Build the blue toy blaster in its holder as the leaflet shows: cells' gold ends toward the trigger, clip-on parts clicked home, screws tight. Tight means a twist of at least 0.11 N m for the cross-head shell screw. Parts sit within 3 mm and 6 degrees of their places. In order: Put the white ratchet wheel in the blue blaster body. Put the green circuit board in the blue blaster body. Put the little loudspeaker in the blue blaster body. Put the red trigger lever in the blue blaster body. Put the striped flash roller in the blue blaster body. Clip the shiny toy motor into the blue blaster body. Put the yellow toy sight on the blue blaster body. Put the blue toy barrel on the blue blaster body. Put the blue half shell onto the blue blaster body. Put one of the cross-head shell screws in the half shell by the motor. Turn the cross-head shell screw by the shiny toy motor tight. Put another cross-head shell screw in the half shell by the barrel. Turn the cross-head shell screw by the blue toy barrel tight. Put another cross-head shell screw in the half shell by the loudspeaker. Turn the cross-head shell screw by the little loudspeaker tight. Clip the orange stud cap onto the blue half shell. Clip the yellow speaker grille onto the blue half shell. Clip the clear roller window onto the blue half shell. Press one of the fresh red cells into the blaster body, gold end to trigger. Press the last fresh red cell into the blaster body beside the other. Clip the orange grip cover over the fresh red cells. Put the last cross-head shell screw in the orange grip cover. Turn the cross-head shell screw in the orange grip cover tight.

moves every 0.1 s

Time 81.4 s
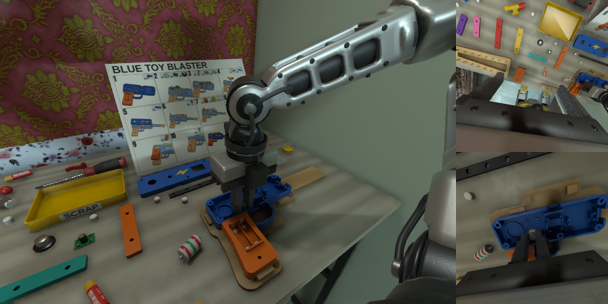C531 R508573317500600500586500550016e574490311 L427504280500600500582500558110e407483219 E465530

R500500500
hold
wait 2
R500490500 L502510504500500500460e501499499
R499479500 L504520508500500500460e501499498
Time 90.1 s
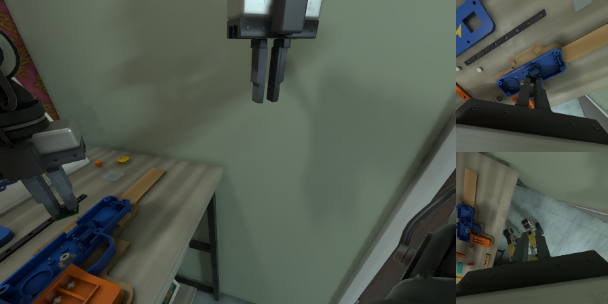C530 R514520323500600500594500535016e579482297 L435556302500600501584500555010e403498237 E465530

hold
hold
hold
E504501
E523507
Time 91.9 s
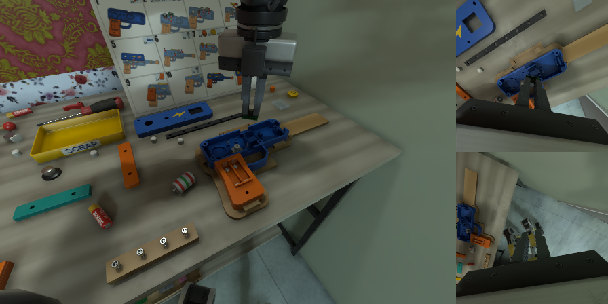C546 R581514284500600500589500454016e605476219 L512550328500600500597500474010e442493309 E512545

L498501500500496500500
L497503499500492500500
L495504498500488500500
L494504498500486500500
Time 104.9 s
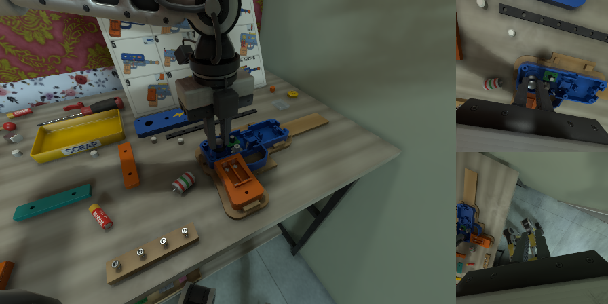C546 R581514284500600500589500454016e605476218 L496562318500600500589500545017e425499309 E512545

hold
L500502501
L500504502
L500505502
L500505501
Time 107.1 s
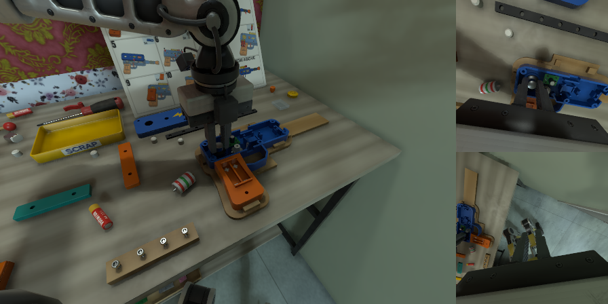C546 R581514284500600500589500454016e605476218 L496565319500600500589500545017e425500309 E512545

L500504500
L500504499
L500503500
L500502500
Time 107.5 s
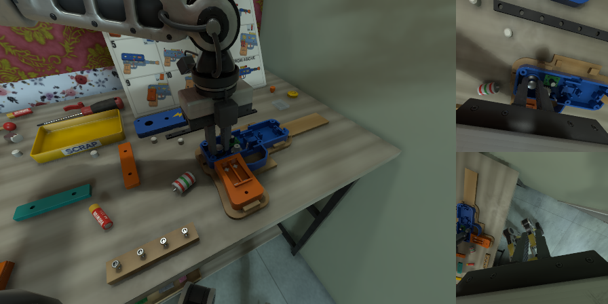C546 R581514284500600500589500454016e605476219 L496566319500600500589500545017e425501310 E512545

L500503500
hold
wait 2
L500502500500500500515
L501501500500500500505
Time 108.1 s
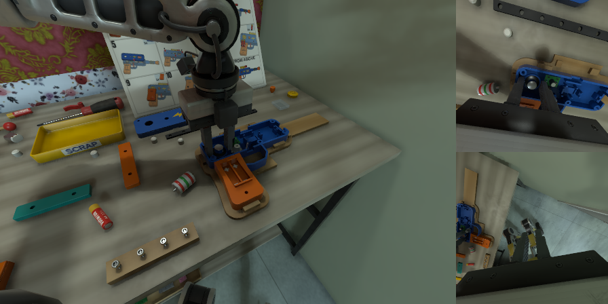C546 R581514284500600500589500454016e605476219 L496567319500600500589500545029e425501310 E512545

L501499500500500500496
hold
L500499500500500500496
L500500500
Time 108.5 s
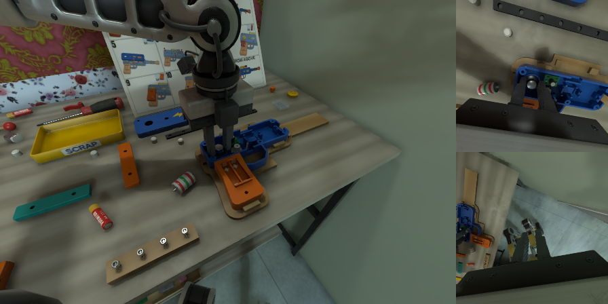C546 R581514284500600500589500454016e605476218 L496566319500600500589500545024e426501310 E512545

hold
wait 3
R500498500 L500498500500500500503
R500491500e500491500 L500491500e500489499
R500483500e500482500 L500483500500500500496e500480499
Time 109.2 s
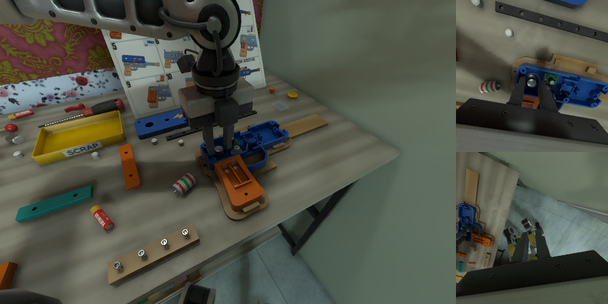C546 R581512284500600500589500454016e605476218 L496565319500600500589500545025e426500309 E512545

R500478500e500478500 L500478500e500477500
R500479500e500479500 L500480500e499479500
R500484500e501482500 L500484500e499483500
R500492500e501490500 L500491500e499490500
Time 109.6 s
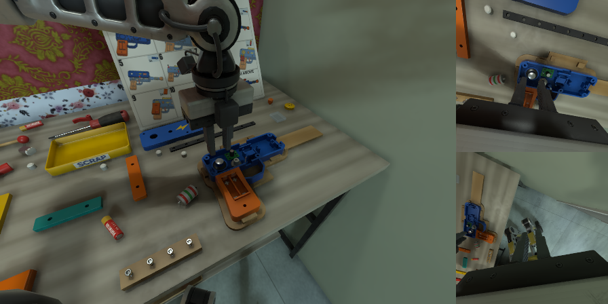C545 R582515284500600500589500454016e607478219 L497568318500600500589500545023e427502308 E512545

hold
L500500500500500500503
hold
L500499500500500500496
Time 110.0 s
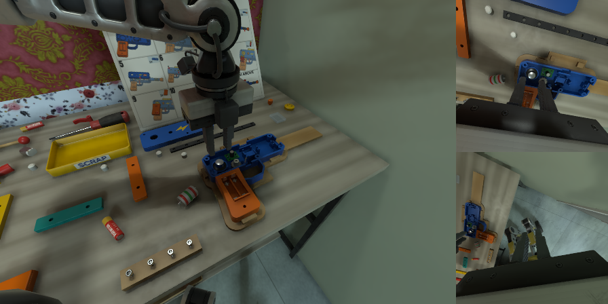C545 R582516284500600500589500454016e607478219 L497569318500600500589500545026e426502308 E512545

hold
L500500500500500500497
hold
hold
L488497501500496500507
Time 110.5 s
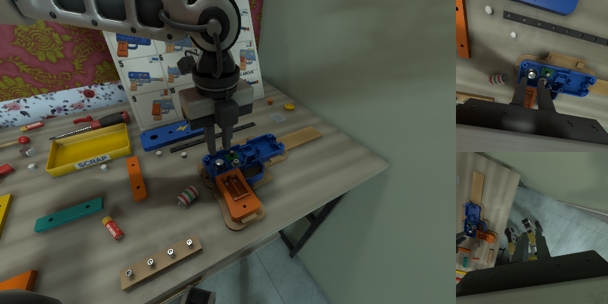C545 R582516284500600500589500454016e607478219 L497568318500600500589500545021e426502308 E512545

L475493502500492500500
L465490503500489500500
L459489504500487500500
L456488504500486500500e461502477
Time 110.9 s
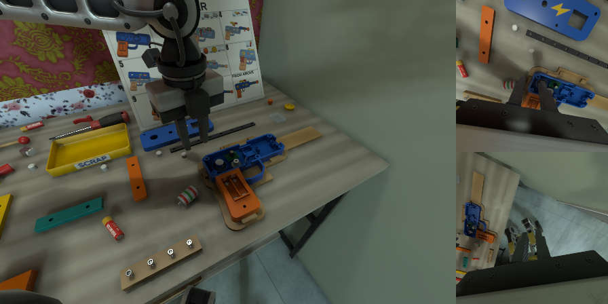C545 R582516284500600500589500454016e607478218 L483565319500600500581500559028e413503302 E512545

L455487504500485500500
L455489506500485500500
L456493509500485501500
L457497513499484501500
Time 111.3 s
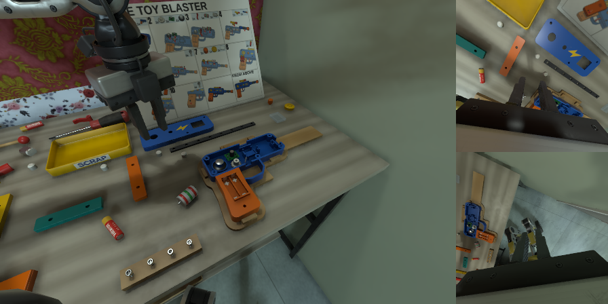C545 R582516284500600500589500454016e607478219 L463560322500600500565499576028e397507292 E512545

L457498515500483501500e478511481
L457499515500483501500e480511481
L457500514500483500500e482513482
R500500500 L457501514500483500500
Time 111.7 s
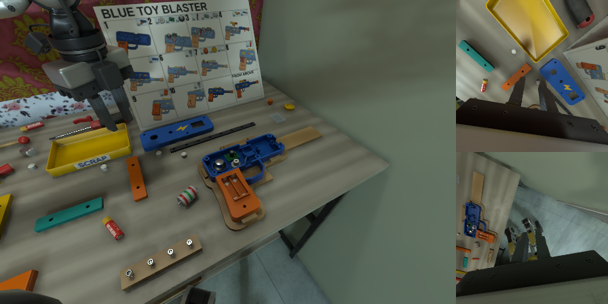C545 R582516284500600500589500454016e607478219 L444560328501600500543500590028e388513283 E512545

L458500514500483501500
L459500514500483501500
L459500514500484501500
L460501515500484501500
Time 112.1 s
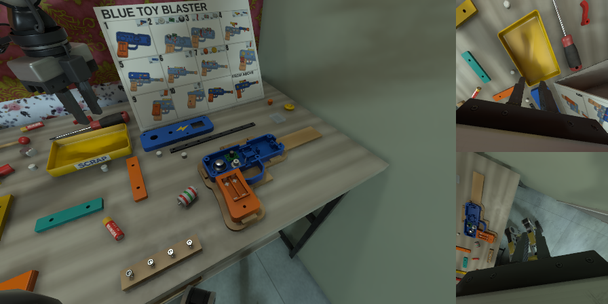C545 R582516284500600500589500454016e607478218 L425560334500600500519500598028e383518278 E512545

L463502517500483500500
L469504523500483500500
L475505530501483501500
L479506534501483501500e512489516
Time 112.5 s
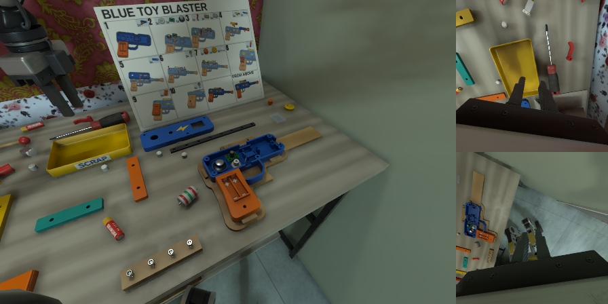C545 R582516284500600500589500454016e607478218 L411561344500600500493500600028e384519279 E512545

L481507535500484501500
L481506535501484500500
L481508534501484500500
L483513530501485501500
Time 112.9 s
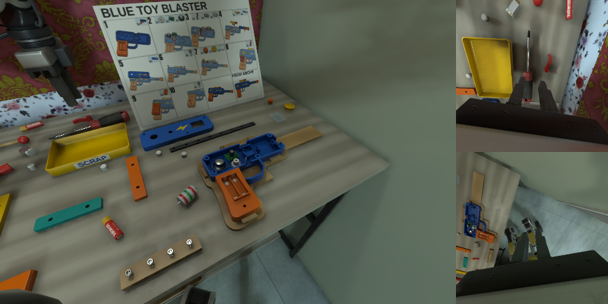C545 R582516284500600500589500454016e607478218 L402564359501600499468501595028e391515288 E512545

L487518525501488501500
L492520514
L498518505
L500511501501500500500
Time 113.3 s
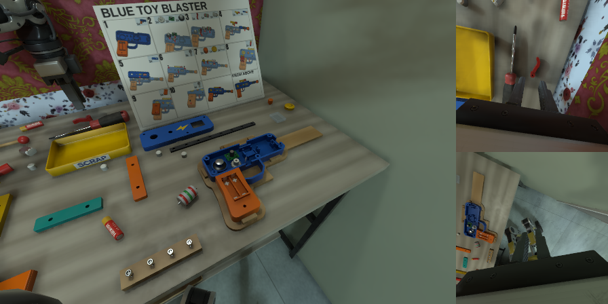C545 R582516284500600500589500454016e607478218 L398572366500600500458500591028e395517294 E512545

hold
L501500500500500500500
hold
L500500500
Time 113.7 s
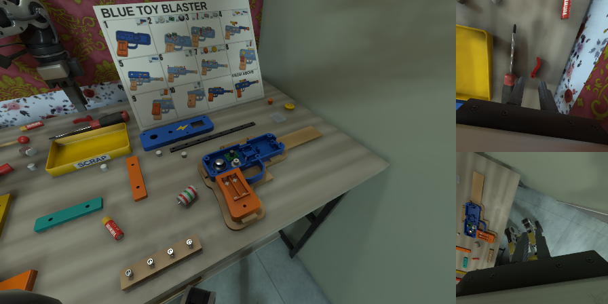C545 R582516284500600500589500454016e607478219 L398573366500600500458500591028e395518294 E512545

L499503500
L498507500
L498510500
L499512500
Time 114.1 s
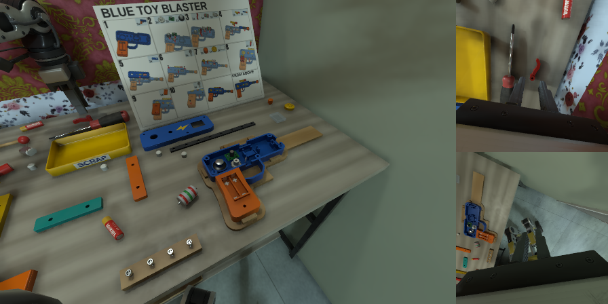C545 R582516284500600500589500454016e607478219 L398576366500600500458500591028e394519294 E512545

L500513500
L500512500
L500509500
L500506500
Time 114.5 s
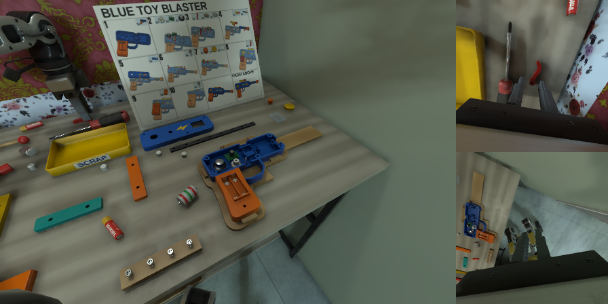C545 R582516284500600500589500454016e607478219 L398581366500600500458500591028e394520294 E512545

hold
hold
hold
L500500500500500500495
hold
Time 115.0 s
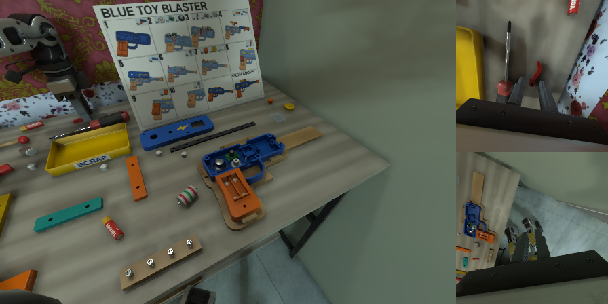C545 R582516284500600500589500454016e607478219 L398582366500600500458500591023e394521294 E512545

L500500500500500500495
hold
L500500500500500500495
hold
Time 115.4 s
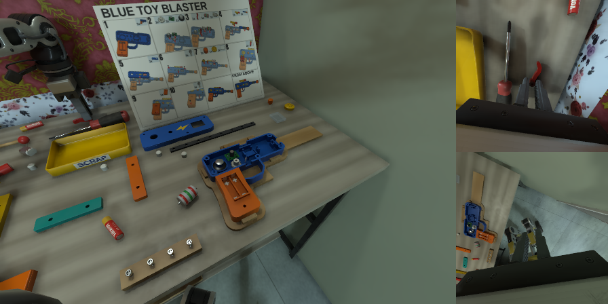C545 R582516284500600500589500454016e607478219 L398582366500600500458500591013e394521294 E512545

L500500500500500500496
hold
L500500500500500500497
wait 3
L500488500
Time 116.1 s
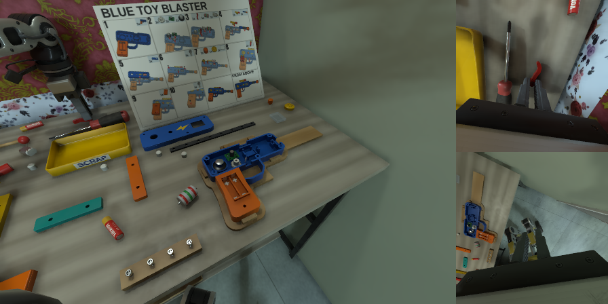C545 R582516284500600500589500454016e607478219 L398582366500600500458500591011e394521294 E512545

L500475500
L500465500
L501462497500499500500e502484498
L508471487500494500500
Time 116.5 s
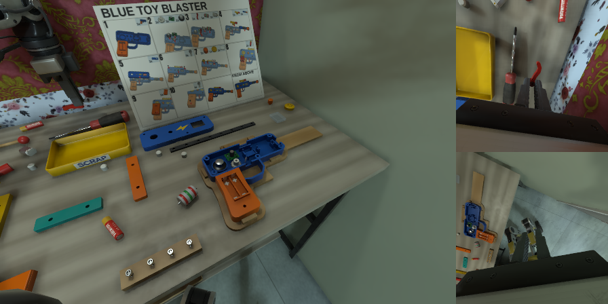C545 R582516284500600500589500454016e607478218 L398568365500600500457500590011e395516293 E512545

L517483475500489500500
L522492468499485500500
L524494466499484500500
L525495465500484500500
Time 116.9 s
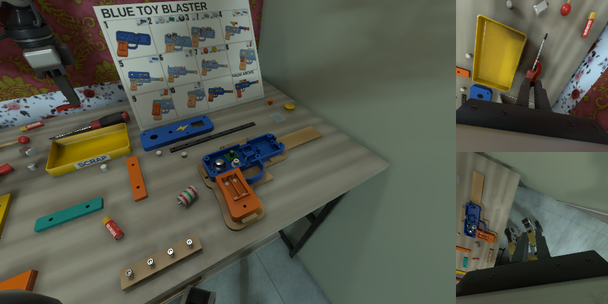C545 R582516284500600500589500454016e607478219 L407562353500600500440500580011e387515284 E512545

L525494465500483500500
L526494466499483499500
L527495468499484499500
L531498476499484500500
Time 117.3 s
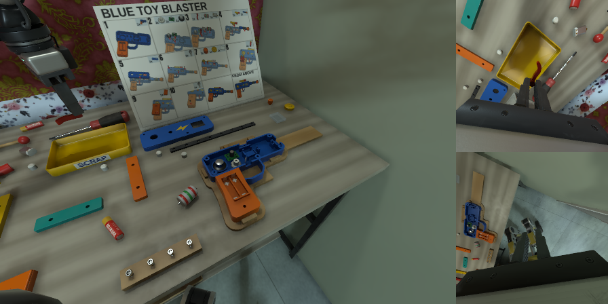C545 R582516284500600500589500454016e607478219 L418560338500600500422499563011e382519276 E512545

L536499486499483500500e505490505
L539500490499484499500e509486510
L539500491500484499500e510487511
L539500491500484500500e512486514
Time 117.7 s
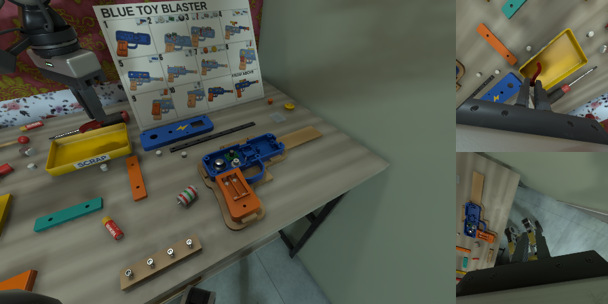C545 R582516284500600500589500454016e607478219 L434559332500600500409500541011e386514280 E512545

L539500492500484500500e515485515
L539500493500483499500e517484516
L539500493500483499500
L539500493500484499500
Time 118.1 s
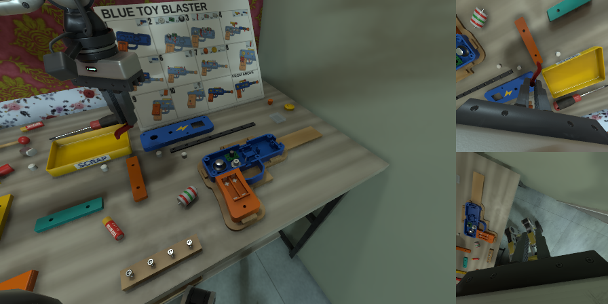C545 R582516284500600500589500454016e607478218 L452560329500600500401500517011e393507287 E512545

L539500492500484500500
L539500491500484500500
L538502491500484499500e526484514
L539503492500484499500
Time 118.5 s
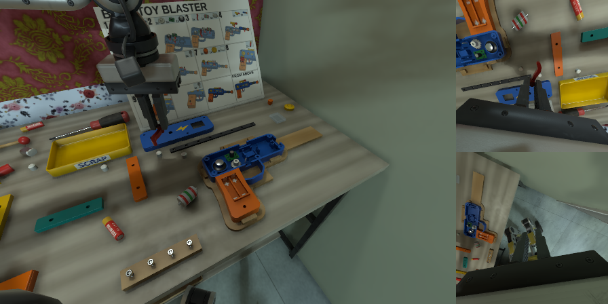C545 R582516284500600500589500454016e607478218 L469560325500600500400500493011e404500294 E512545

L539504493500483500500
L540505493500483500500
L540505494500484499500
L540505494500484499500
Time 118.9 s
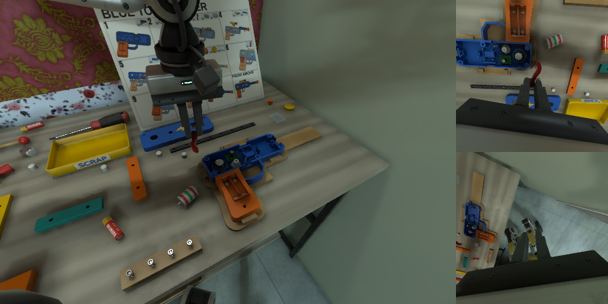C545 R582516284500600500589500454016e607478218 L486562322500600500405500468011e419495301 E512545

L540505495500484499500e539490509
L540505495500484500500
L539506496500484500500
L535511496500486499500
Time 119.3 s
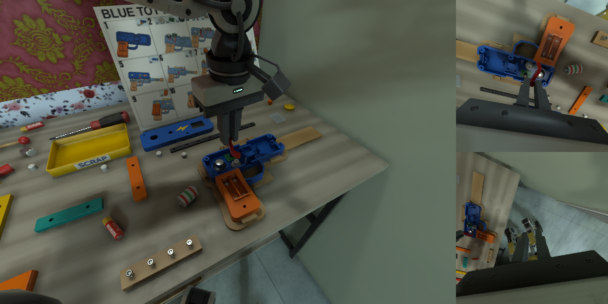C545 R582516284500600500589500454016e607478219 L504565320499600500416499446011e436491305 E512545

L527516497500490499500
L515518498500495500500
L505517500500498500500
L500510500
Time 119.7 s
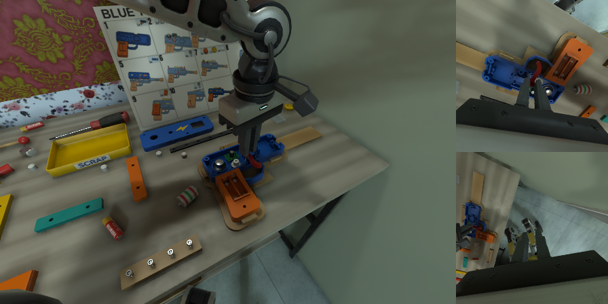C545 R582516284500600500589500454016e607478218 L512572319499600500422499438011e445494307 E512545

hold
hold
hold
L499500501500498500500
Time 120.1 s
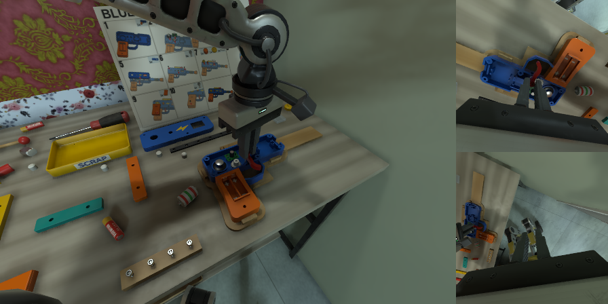C545 R582516284500600500589500454016e607478218 L512573319500600500422500437011e445494307 E512545

L499500501500496500500
L499500500
hold
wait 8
L501501500
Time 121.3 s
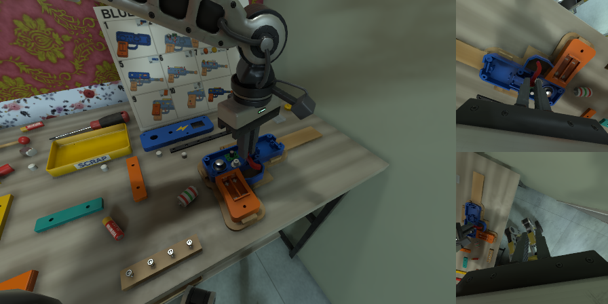C545 R582516284500600500589500454016e607478218 L511573319500600500424500435011e444494307 E512545

L501502500
L500503500
L499504500
L499505500
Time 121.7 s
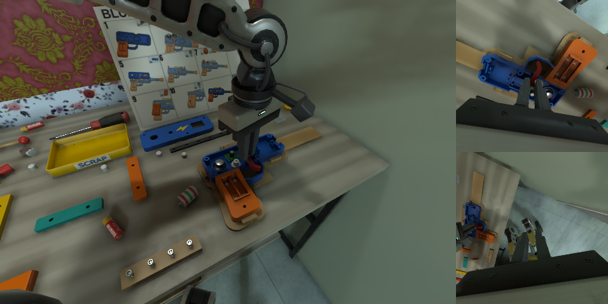C545 R582516284500600500589500454016e607478218 L511574319500600500424500435011e445494307 E512545

L500504500
L500504500
L501504500
L500505501
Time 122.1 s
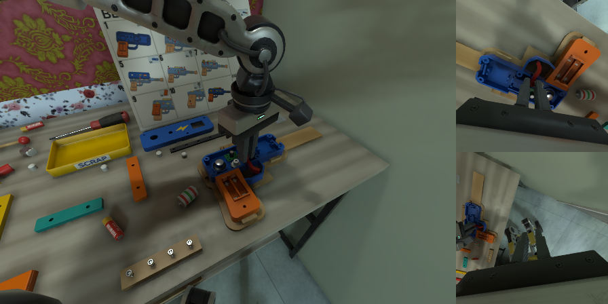C545 R582516284500600500589500454016e607478218 L511576319500600500424500435011e445495308 E512545

L500505501
L500504500
L500502500
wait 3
L500501499500500500507
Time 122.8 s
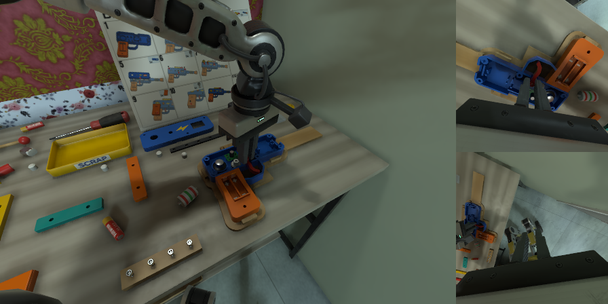C545 R582516284500600500589500454016e607478219 L511577320500600500424500435011e445496308 E512545

L500500499
hold
hold
hold
L499489500
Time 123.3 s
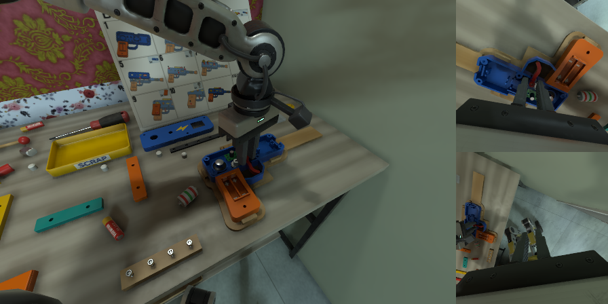C545 R582516284500600500589500454016e607478218 L511577319500600500424500435018e445495308 E512545

L499480501
L500485501
hold
hold
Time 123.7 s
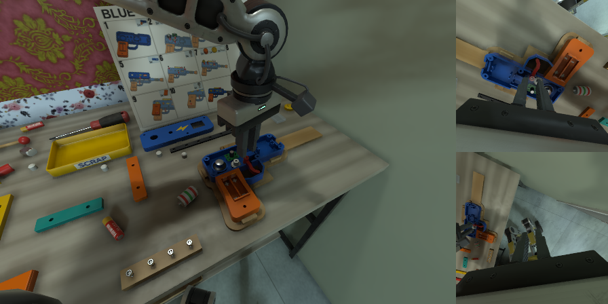C545 R582516284500600500589500454016e607478219 L511572320500600500424500435018e444493307 E512545

hold
L497499498500504500526
L494498496500509500500
L492496494500513500500
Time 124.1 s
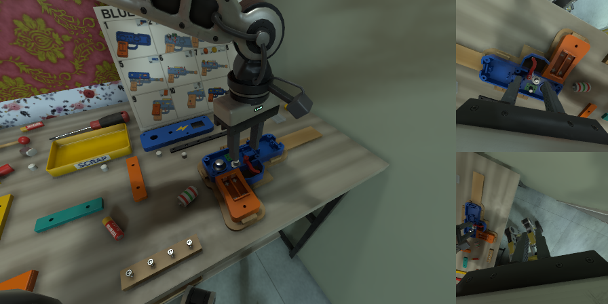C545 R582516284500600500589500454016e607478218 L509571318500600500419500442044e443493307 E512545

L490495492500515500500
L489495492500516500500
L488495492500517500500
L488495492500517500500
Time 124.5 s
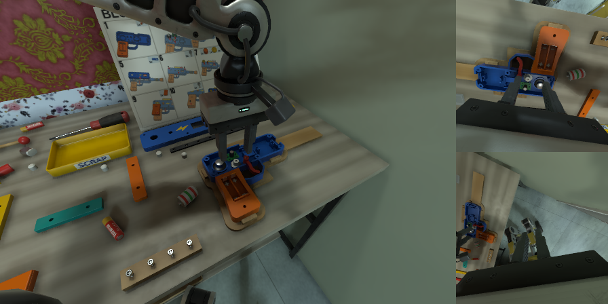C545 R582516284500600500589500454016e607478218 L505569315500600500407500464044e437493306 E512545

L489495491500517500500
L489496492500517500500
L489497492500516500500e488499496
L489497491500516500500
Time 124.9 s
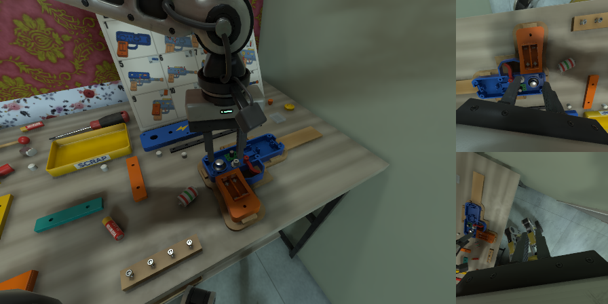C545 R582516284500600500589500454016e607478218 L500567311500600500401500489044e431493305 E512545

L488497491500516500500
L487500491500517500500
L487503491500517501500
L488504491499516501500
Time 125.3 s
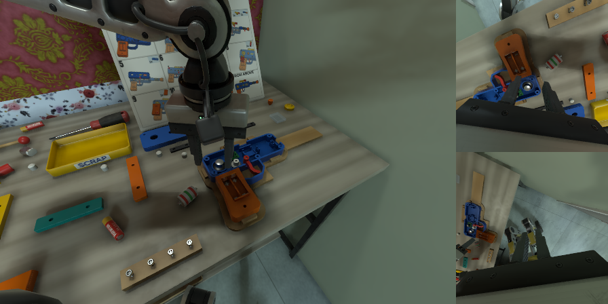C545 R582516284500600500589500454016e607478218 L494567307500600500401500515044e425495303 E512545

L488504491499516500500
L487505491500517500500
L487506491500517500500
L487506491500516500500
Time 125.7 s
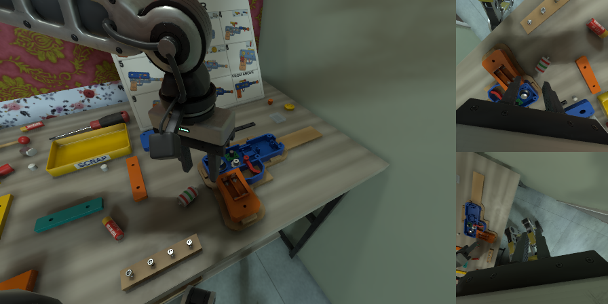C545 R582516284500600500589500454016e607478219 L489570303500600500408500540044e419498303 E512545

L487505492500516500500
L487505492500516500500
L488506492500516500500e489504496
L491504494500512500500
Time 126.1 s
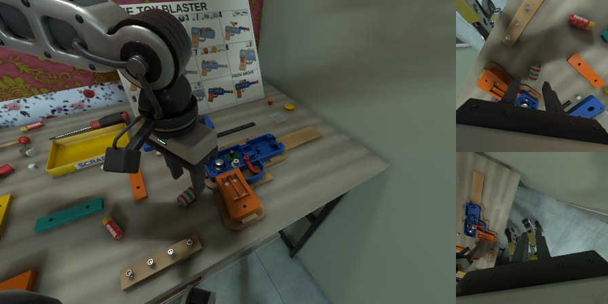C545 R582516284500600500589500454016e607478218 L483572299500600500420500560044e413501301 E512545

L494503496500508500500
L496505498
L498508500
L500511500
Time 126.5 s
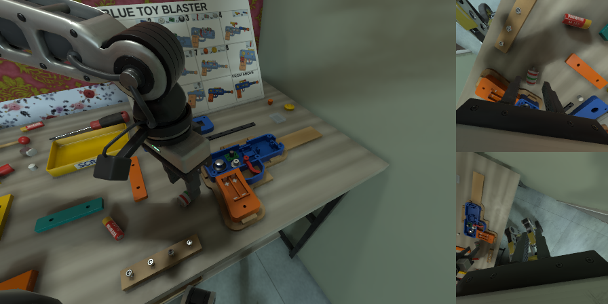C545 R582516284500600500589500454016e607478218 L482575299500600500423500564044e411502301 E512545

L500514500
L500515500
L500514500
L501511500
